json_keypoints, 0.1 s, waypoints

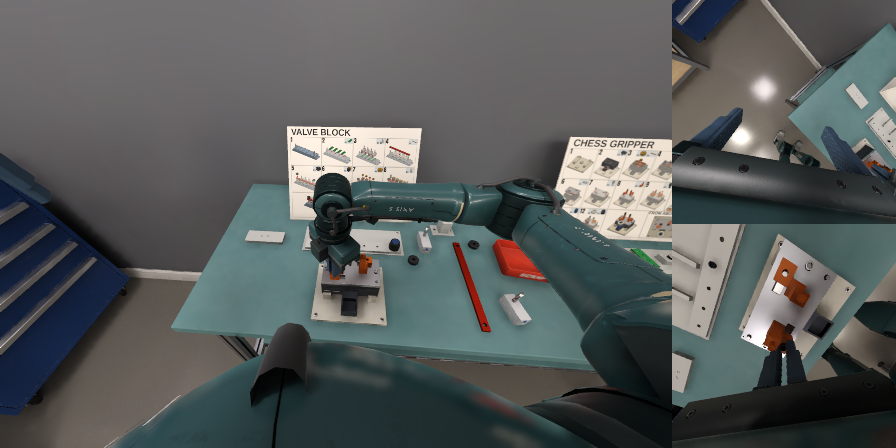R 397 -61 960, 0 0 -100, -89 -46 0, 8. L 403 400 1210, 24 8 -97, 34 -94 0, 110. Base. Head -10 45. Camera 109 -14 1396, 70 -12 -71, -17 -98 0
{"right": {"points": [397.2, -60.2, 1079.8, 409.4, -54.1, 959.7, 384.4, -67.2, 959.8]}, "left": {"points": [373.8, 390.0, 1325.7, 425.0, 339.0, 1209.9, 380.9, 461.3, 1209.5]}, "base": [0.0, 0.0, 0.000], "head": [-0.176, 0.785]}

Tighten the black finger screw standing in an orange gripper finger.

{"right": {"points": [399.2, -59.3, 1078.8, 408.6, -57.6, 958.8, 389.0, -61.4, 958.8]}, "left": {"points": [374.3, 389.4, 1325.5, 425.4, 338.4, 1209.7, 381.3, 460.6, 1209.3]}, "head": [-0.165, 0.783]}
